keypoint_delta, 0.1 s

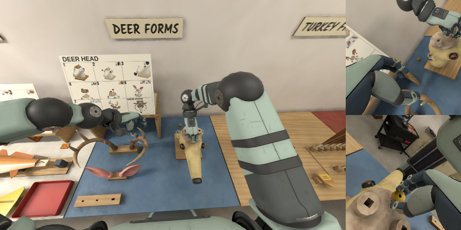R 104 504 300, 10 99 -2, 3 -2 -100, 18, tips 13 24 104, 20 55 105, 4 54 106, -8 36 47. L -136 398 271, 24 97 -10, -38 0 -93, 41, tips 13 -13 105, 20 -66 105, 5 -66 105, -8 -34 55. Base. Head -3 48. Camera 750, 0 75 66, 100 0 0

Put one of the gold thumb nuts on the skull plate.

R501500500500500486499501515t501514496i499493498m501494497r500500500 L500500500t500500500i500500500m500500500r500500500 B500500500
